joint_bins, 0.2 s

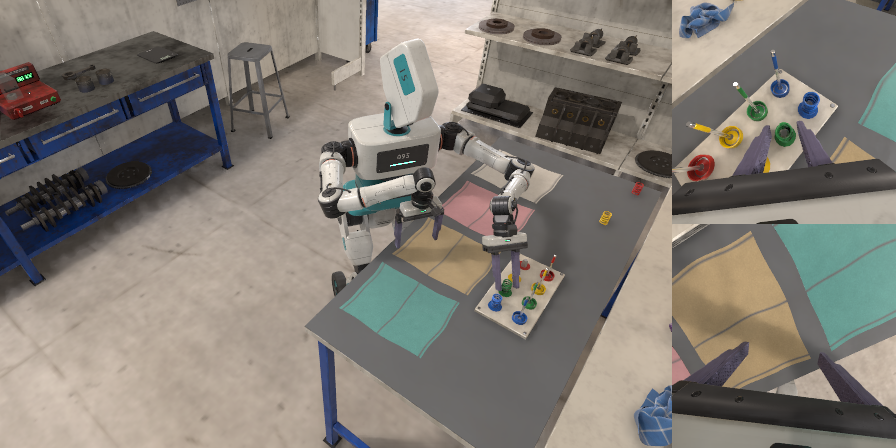R joints 94 19 -72 93 -85 109 -104, 438 -52 921, 0 0 -100, 0 -100 0, 128. L joints 86 31 -75 80 61 -76 42, 685 162 888, 57 -6 -82, -11 -99 0, 48. Torso joints 229. Base. Camera 1481 -597 2052, -72 18 -67, 26 97 -2

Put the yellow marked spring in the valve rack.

128 128 128 128 128 128 128 255 134 130 132 132 132 120 127 95 128 128 128 128
